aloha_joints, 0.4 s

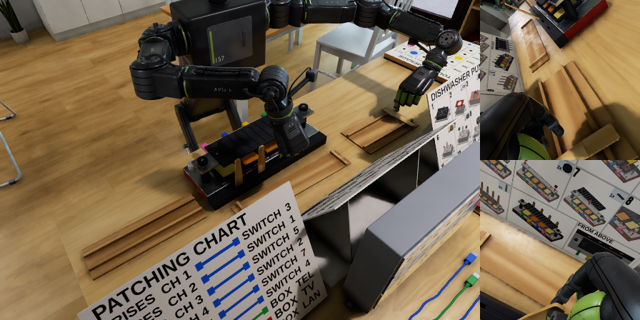R joints 103 23 -96 75 102 -77 50, 536 -49 147, -47 17 -87, 88 12 -46, 0, tips 16 39 124, 17 54 125, 7 45 63, -10 43 56, -22 42 51. L joints 88 61 -90 54 127 -89 -92, 496 441 67, 0 0 -100, -10 99 0, 24, tips 15 -20 125, 15 -74 126, 6 -44 74, -10 -40 66, -22 -39 60. Torso joints 404. Base. Camera 1064 -454 767, -63 30 -71, 47 88 -5
[1.528, 1.070, -1.566, 0.944, 2.217, -1.554, -1.613, 0.25, 0.015, -0.020, 0.125, 0.015, -0.074, 0.126, 0.006, -0.044, 0.074, -0.010, -0.040, 0.066, -0.022, -0.039, 0.060, 1.790, 0.408, -1.670, 1.302, 1.780, -1.345, 0.875, 0.00, 0.016, 0.039, 0.124, 0.017, 0.054, 0.125, 0.007, 0.045, 0.063, -0.010, 0.043, 0.056, -0.022, 0.042, 0.051, 0.404, 0.000, 0.000, 0.000]

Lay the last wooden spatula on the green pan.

[1.463, 1.067, -1.557, 0.948, 2.217, -1.508, -1.654, 0.25, 0.015, -0.019, 0.125, 0.015, -0.074, 0.126, 0.006, -0.044, 0.074, -0.010, -0.040, 0.066, -0.021, -0.039, 0.059, 1.784, 0.429, -1.677, 1.351, 1.754, -1.314, 0.920, 0.00, 0.017, 0.050, 0.120, 0.018, 0.042, 0.121, 0.006, 0.044, 0.064, -0.010, 0.043, 0.056, -0.021, 0.041, 0.051, 0.404, 0.000, 0.000, 0.000]
